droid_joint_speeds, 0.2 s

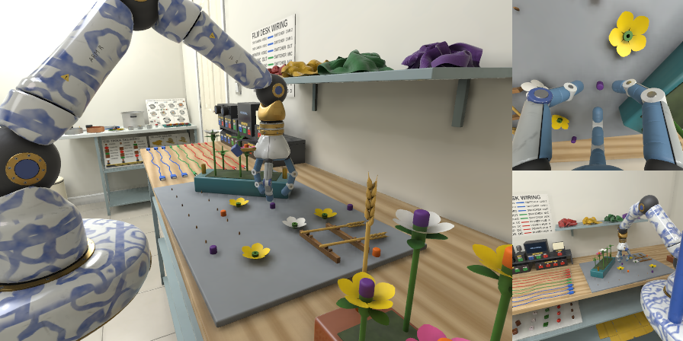R joints -27 35 -21 95 14 54 -52, 542 93 60, -1 -1 -100, 61 79 -1, 49, tips 0 -32 146, 28 17 146, -28 16 146. Torso joints 537. Base. Camera 222 -549 323, 38 88 -28, 92 -40 -3

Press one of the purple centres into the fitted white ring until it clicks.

[0.01, 0.03, 0.01, 0.02, 0.01, -0.05, -0.01, 0.65, 0.000, 0.000, 0.000, 0.000, 0.000, 0.000, 0.000, 0.000, 0.000, 0.000, 0.000, 0.000, 0.00]
